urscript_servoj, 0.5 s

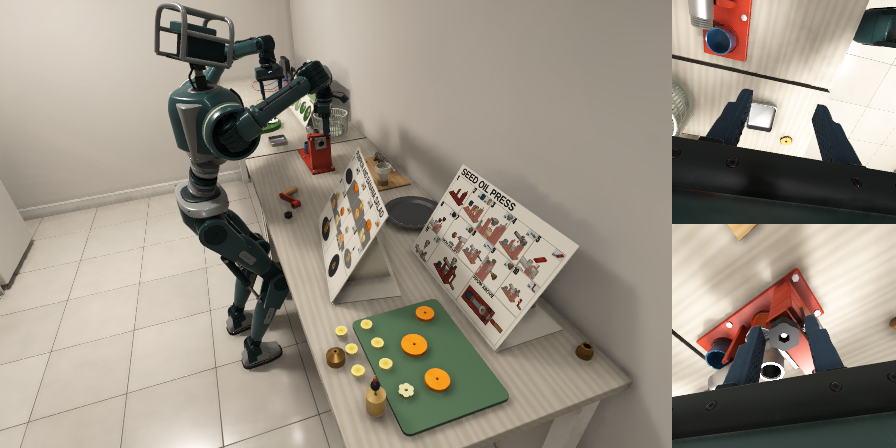R joints 118 12 -119 84 -59 73 93, 482 -30 174, 0 0 -100, -54 -84 0, 41. L joints 119 51 -88 119 118 -102 -30, 345 186 290, 0 0 -100, -98 20 0, 62. Torso joints 397. Base. Camera -256 -1481 785, 38 74 -55, 87 -49 -5
servoj([2.0638, 0.2029, -2.0686, 1.4670, -1.0262, 1.2802, 1.6311]) # right
rq_move(159) # right
servoj([2.0856, 0.8857, -1.5426, 2.0714, 2.0676, -1.7795, -0.5265]) # left
rq_move(112) # left
set_torso([0.397])
set_base([0.000, 0.000, 0.0000])

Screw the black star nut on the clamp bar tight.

servoj([1.9764, 0.2370, -1.9472, 1.4649, -1.1405, 1.3614, 0.6952]) # right
servoj([2.0832, 0.8872, -1.5442, 2.0750, 2.0647, -1.7765, -0.5257]) # left
set_torso([0.398])
